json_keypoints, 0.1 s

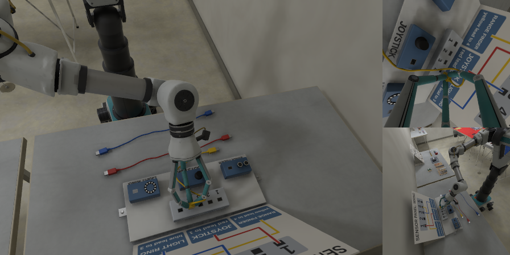R 731 46 881, 63 -8 -78, 77 -11 63, 7, tips 0 -5 197, 12 4 199, -11 4 199. Camera 850 -62 1503, -46 28 -84, 39 92 9
{"arm": {"points": [656.4, 56.3, 974.1, 721.2, 48.0, 872.5, 741.7, 44.9, 889.4], "thumb": [0.0, -4.7, 196.6], "index": [11.9, 4.0, 198.6], "middle": [-11.3, 4.2, 198.8]}}

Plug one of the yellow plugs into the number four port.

{"arm": {"points": [656.3, 55.7, 967.0, 719.2, 48.0, 863.9, 743.1, 44.4, 883.4], "thumb": [0.0, 7.1, 192.1], "index": [-12.3, -6.8, 188.3], "middle": [13.0, -7.6, 188.3]}}
